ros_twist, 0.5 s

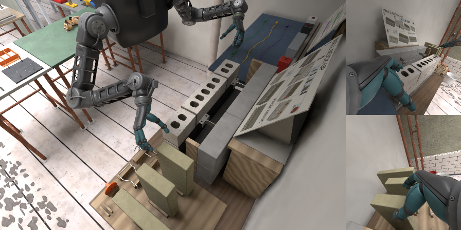R 559 -349 1060, 75 13 -65, 17 -99 0, 79, tips 15 0 124, 21 94 125, 4 94 125, -12 94 122. L 323 370 1040, -14 -70 -70, -96 27 -9, 96, tips 15 12 123, 21 -106 124, 4 -106 125, -13 -107 122. Base. Camera 905 -542 1672, -50 39 -78, 67 74 -6

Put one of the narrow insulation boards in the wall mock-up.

right_twist: {linear: {x: 0.054, y: 0.004, z: -0.022}, angular: {x: 0.01, y: 0.03, z: 0.00}}
right_gripper: {position: 0.078}
right_thumb: {thumb_x: 0.000, thumb_y: 0.000, thumb_z: 0.000}
right_index: {index_x: 0.000, index_y: 0.000, index_z: 0.000}
right_middle: {middle_x: 0.000, middle_y: 0.000, middle_z: 0.000}
right_ring: {ring_x: 0.000, ring_y: 0.000, ring_z: 0.000}
left_twist: {linear: {x: 0.000, y: 0.000, z: 0.000}, angular: {x: 0.00, y: 0.00, z: 0.00}}
left_gripper: {position: 0.096}
left_thumb: {thumb_x: 0.000, thumb_y: 0.000, thumb_z: 0.000}
left_index: {index_x: 0.000, index_y: 0.000, index_z: 0.000}
left_middle: {middle_x: 0.000, middle_y: 0.000, middle_z: 0.000}
left_ring: {ring_x: 0.000, ring_y: 0.000, ring_z: 0.000}
cmd_vel: {linear: {x: 0.000, y: 0.000}, angular: {z: 0.000}}
